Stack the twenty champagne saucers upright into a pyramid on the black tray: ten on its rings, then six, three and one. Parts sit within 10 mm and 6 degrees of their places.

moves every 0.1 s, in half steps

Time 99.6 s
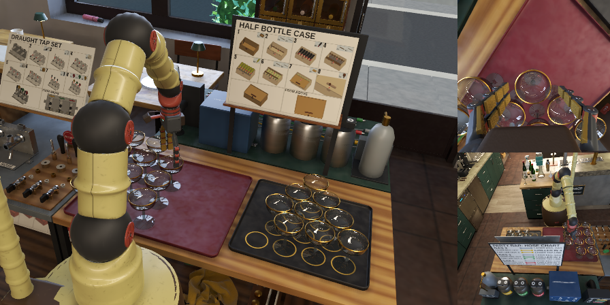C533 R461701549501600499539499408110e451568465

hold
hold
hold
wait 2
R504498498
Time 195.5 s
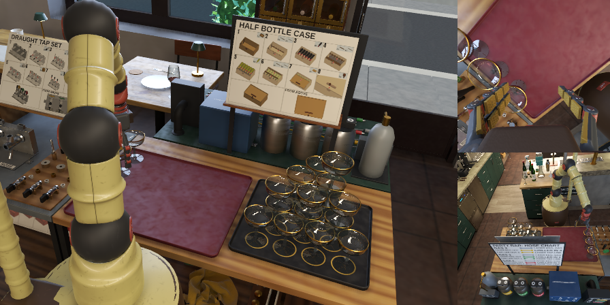C533 R419694533502600498553498415110e435560451

R415530532
R423528529
R437522523
R454516517
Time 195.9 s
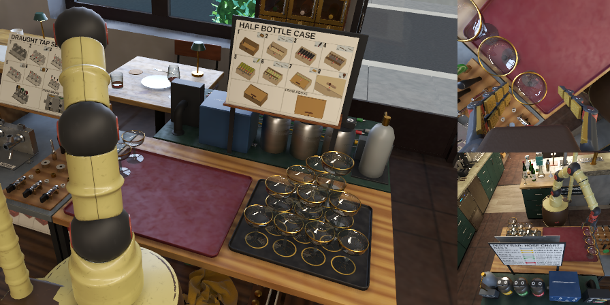C533 R404700539502600499553498415110e427565459

R478506509
hold
R501496499
hold
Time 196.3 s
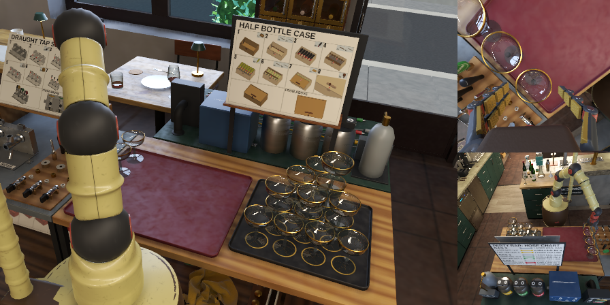C533 R402701540501600499553499415110e426567460

hold
hold
R504498498
hold
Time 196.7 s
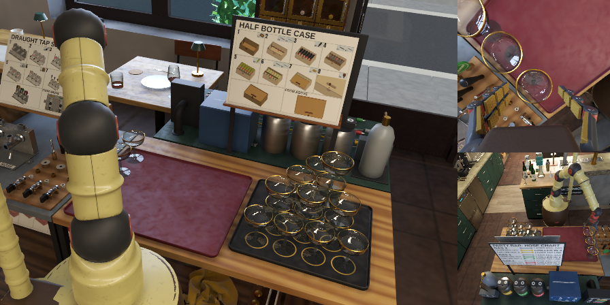C533 R402701540501600499553499416110e426567461

hold
R503496497
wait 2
R503510497
R503524497500498500490
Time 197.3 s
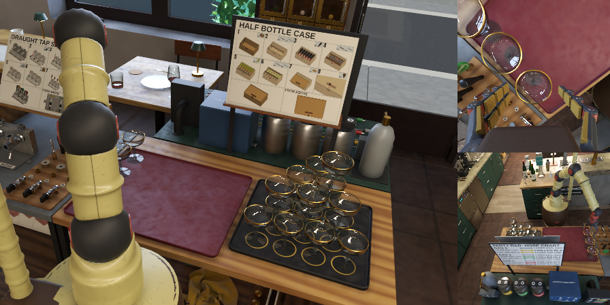C533 R402702540501600499553499415110e426567461

R500526497
R500516500501500501479
R503508497
R503502494
